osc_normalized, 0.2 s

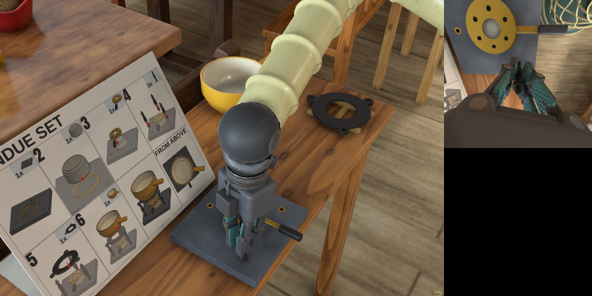R 503 362 85, 0 1 -100, -97 26 0, 14. Camera 215 824 770, 44 -61 -66, -81 -58 0

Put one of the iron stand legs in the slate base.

[-0.003, -0.008, -0.001, -0.008, -0.006, -0.636, 1.00]
